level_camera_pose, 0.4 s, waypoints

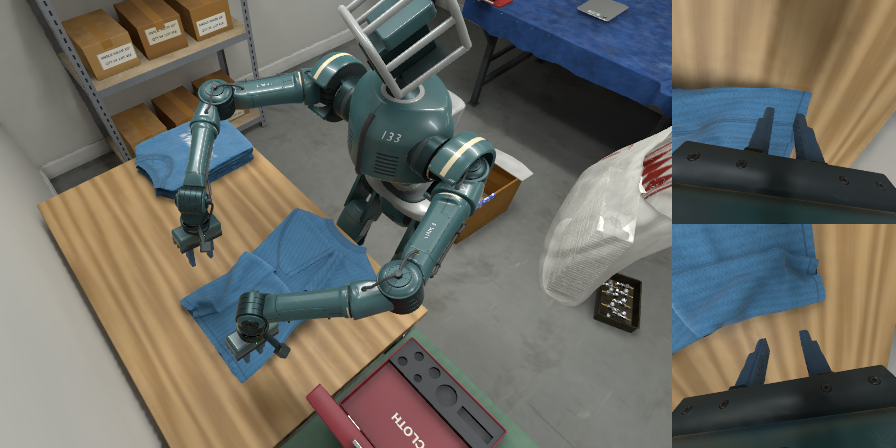R -359 952 611, -13 98 -11, -75 -18 -64, 40. L -198 994 367, -15 99 -6, -74 -15 -65, 26. Base. Camera 1871, 0 80 60, 100 0 0
R410738403487598489425482436040 L450749342485599494426485435026 B500500500

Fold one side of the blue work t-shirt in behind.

R404737415488598488425483436040 L439755353483598511425494435040
